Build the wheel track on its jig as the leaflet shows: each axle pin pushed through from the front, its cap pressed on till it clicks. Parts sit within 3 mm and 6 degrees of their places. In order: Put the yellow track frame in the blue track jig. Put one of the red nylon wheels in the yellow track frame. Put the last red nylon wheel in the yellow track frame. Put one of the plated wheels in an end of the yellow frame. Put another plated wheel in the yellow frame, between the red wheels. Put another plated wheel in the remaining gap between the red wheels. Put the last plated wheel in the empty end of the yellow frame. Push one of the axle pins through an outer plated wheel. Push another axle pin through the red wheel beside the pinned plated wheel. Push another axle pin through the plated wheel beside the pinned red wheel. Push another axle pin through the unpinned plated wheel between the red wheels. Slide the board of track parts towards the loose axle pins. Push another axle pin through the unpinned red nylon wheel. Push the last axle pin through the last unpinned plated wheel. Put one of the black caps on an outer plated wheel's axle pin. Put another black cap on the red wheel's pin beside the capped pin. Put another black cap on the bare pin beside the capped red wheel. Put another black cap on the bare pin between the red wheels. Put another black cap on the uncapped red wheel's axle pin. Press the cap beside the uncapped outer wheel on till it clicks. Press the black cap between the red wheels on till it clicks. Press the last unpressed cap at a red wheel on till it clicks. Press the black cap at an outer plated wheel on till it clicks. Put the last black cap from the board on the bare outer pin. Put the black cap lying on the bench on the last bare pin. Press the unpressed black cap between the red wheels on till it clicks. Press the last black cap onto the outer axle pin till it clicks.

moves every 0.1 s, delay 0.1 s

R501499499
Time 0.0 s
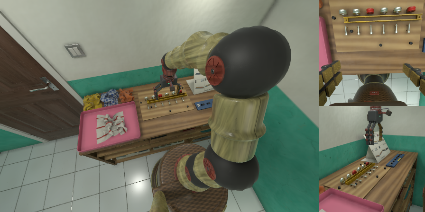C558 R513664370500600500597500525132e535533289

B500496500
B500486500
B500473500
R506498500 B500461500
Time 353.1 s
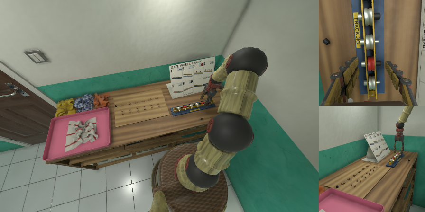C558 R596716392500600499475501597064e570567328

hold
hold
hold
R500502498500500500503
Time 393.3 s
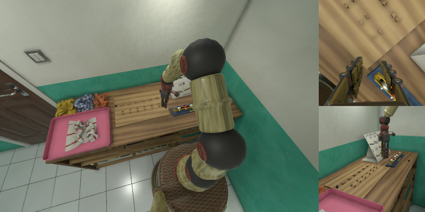C558 R511702379501600500549500587042e527552314

R477497501500516501500
R477497501500517501495
R477497501500517500500
R476496502501517501494
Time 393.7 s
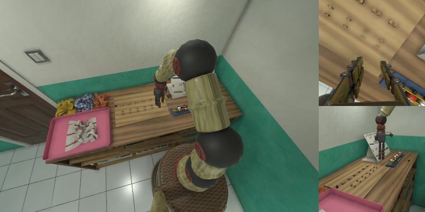C558 R500701380500600499570500572037e522553315

R472496503502516502500
R467497503503514503493
R460498505505512504500
R454498508507509505494
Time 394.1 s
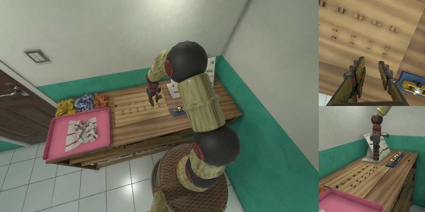C558 R486701382498600503584500554027e516554314

R452500507509503506500
R452501506511497507500
R454503503512493508500
R455504501514492510500
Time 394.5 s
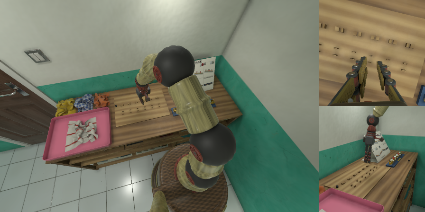C558 R465702385491598517586499552023e509556312

R456505500514492510500
R456504501514493510500
R455505502514493511500
R454505501513493511500
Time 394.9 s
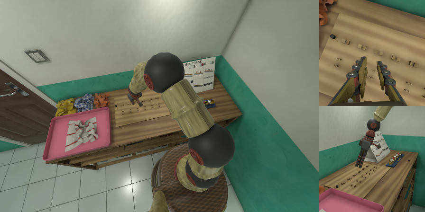C558 R445704387475591534580499560023e502560310

R454505500513493511500
R454504500513494511500
R457506499513494511500
R459507500512494511500
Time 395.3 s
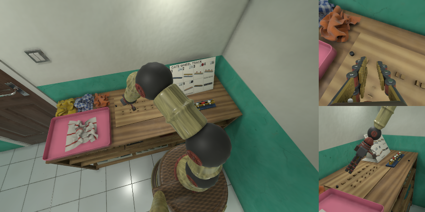C558 R425707388458578547574500567023e495569310

R464513499510495509500
R470516500508496508500
R478519499506497506500
R485517500505497505500
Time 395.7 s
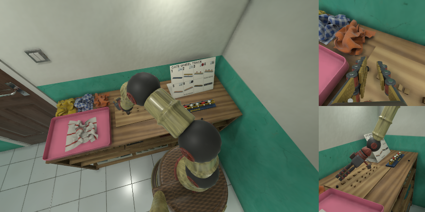C558 R410714388446566553570499571023e487580313

R493515500
R499513499
R502509499
R502504499
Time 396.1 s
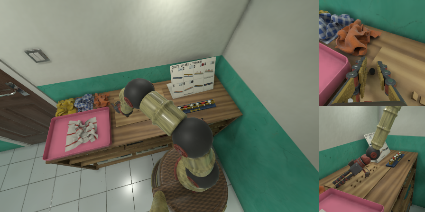C558 R407721388443562554569499573023e484587314

R501501500
hold
hold
hold
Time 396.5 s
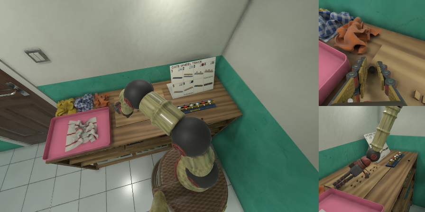C558 R407723388443562554569499573023e484587315

hold
R502497499
R503497499
hold
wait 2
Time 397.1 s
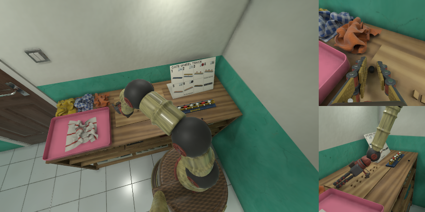C558 R407722388443562554569499573023e484587315

hold
R500498500
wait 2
R501499499
hold
R501499499
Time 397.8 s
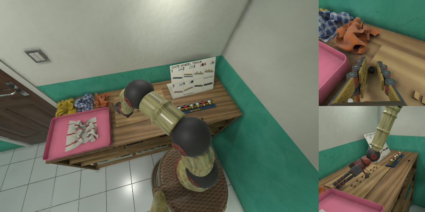C558 R407723388443562554569499573023e484587315

R501499499
hold
R501499500
hold
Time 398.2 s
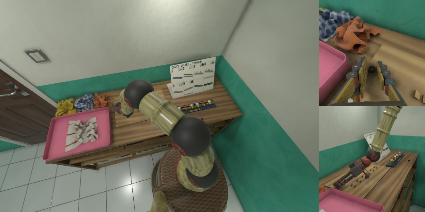C558 R407723388443562554569499573023e484588315

R501499499
hold
hold
R501500499
hold
R501498499
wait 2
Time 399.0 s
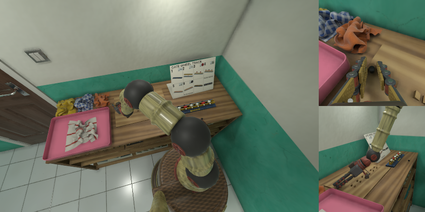C558 R407723388443562554569499573023e483588315

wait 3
R502498499500500500488
hold
hold
R501498500
hold
hold
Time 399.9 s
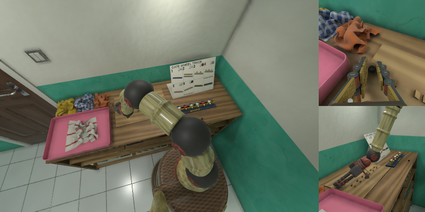C558 R407723388443562554569499573014e484588315

hold
hold
R503494499500500500496
R506490499499501499500
R510484499498501498500
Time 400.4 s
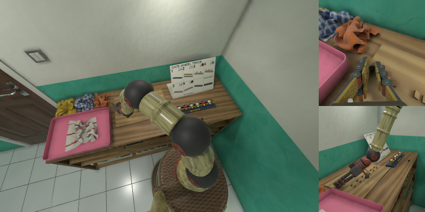C558 R408722388444562554569499573014e485586314

R513480499498501498500
R516476499497502497500
R520474499495502495500
R526475499493503494500
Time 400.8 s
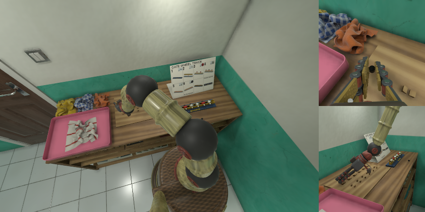C558 R413714388447567553570499571014e490576312

R532479499492504492500
R536485499490504490500
R538491498488504489500
R538493498488505490500
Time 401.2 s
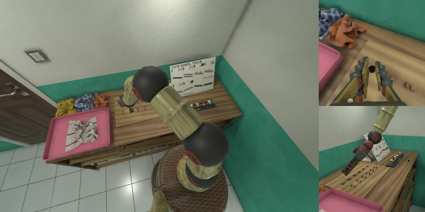C558 R427706387459579545574500567014e498565310

R539494499489505490500
R540493499488505490500
R542493498487506490500
R541492498487506490500
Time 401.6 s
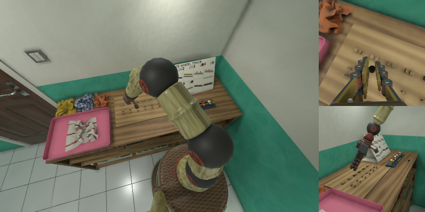C558 R443704386474591533579500562014e504560310

R541493498487505490500
R540493498487506490500
R540493498487506491500
R541494498487506491500
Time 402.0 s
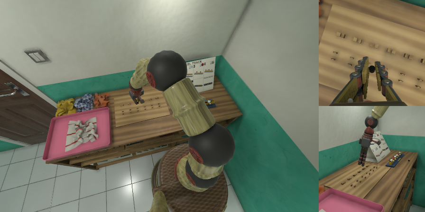C558 R460702385489598516584501555014e508557313

R542495499488506492500
R544496501489505494500
R547497503491504495500
R550499503492504496500
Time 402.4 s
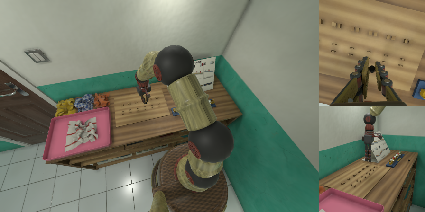C558 R478700385498600500588501548014e514557318

R551499504493504496500
R551499505493504496500
R551498506494504497500
R551499505494504497500
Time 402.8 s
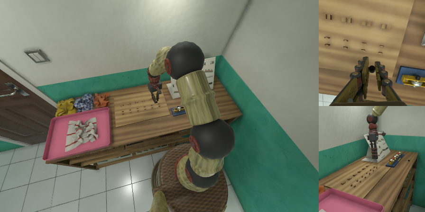C558 R499700387503599489590502543014e523558323

R551499504493504496500
R551499504493504496500
R551499505493504496500
R551500505493504497500
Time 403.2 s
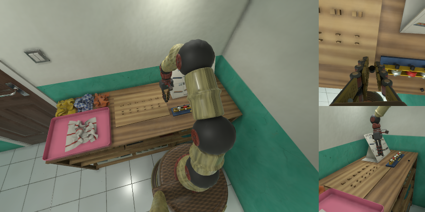C558 R520700389506598479593503537014e531560329

R551500505493503497500
R551499504493503496500
R551498505494504496500
R550498505494504496500
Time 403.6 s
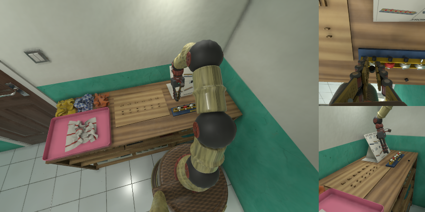C558 R542700391508594468595502531014e541565335

R550499504493504497500
R549499506493503497500
R549501508494502497500
R547502511494501497500
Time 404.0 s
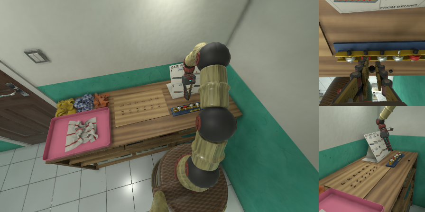C558 R563700394509590458597502525014e551572341

R546503513494500497500
R545504515495500497500
R545505516495500497500
R545505516495500498500
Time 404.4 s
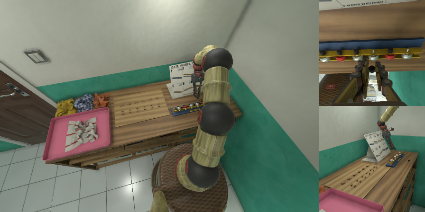C558 R583702400511586450597501524014e561584349

R543506515495499498500
R537507513496499498500
R529509510497499498500
R520515506498499498500
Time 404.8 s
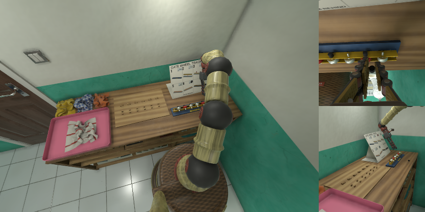C558 R600705406512582444597502524014e569599356

R510519503498499498500
R503514500
hold
R499498499501499500500
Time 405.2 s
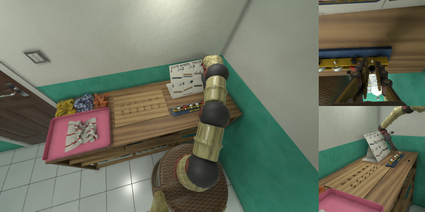C558 R605712408514580441597501525014e570607358

hold
R500499499
R500506499
R500514499499500500500
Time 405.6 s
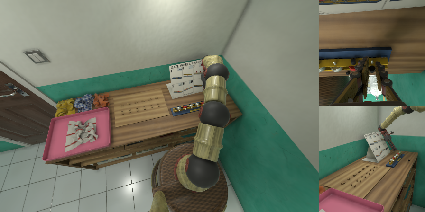C558 R605712408515580442597501526014e570607358

R500517498
R500513498500499499500
R500507497
R499503497
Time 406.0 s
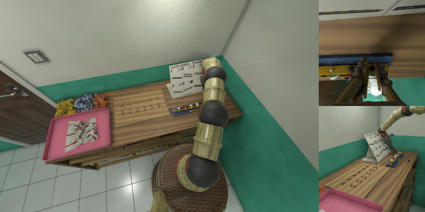C558 R605719408516579441596500526014e570612359

hold
hold
R499498499
hold
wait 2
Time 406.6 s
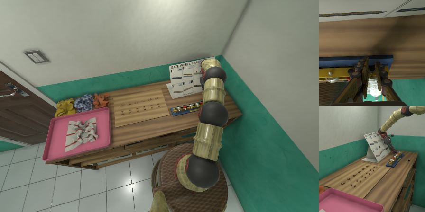C558 R605720408516580442596500526014e570612359

R498498498
R497498498
hold
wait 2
R500498497
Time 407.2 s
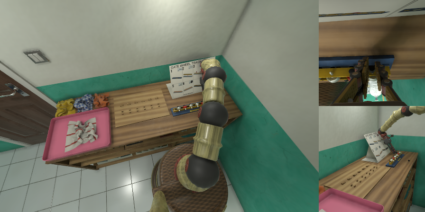C558 R605720408516580442596500526014e570612359

R501499496
R501499495
hold
R500498497
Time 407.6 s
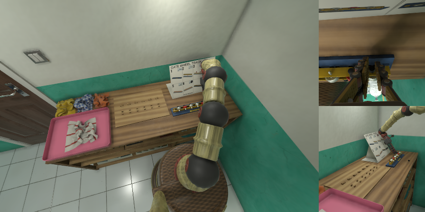C558 R605720406516580442596500526014e570611359

R500498497
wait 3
R500498498
hold
hold
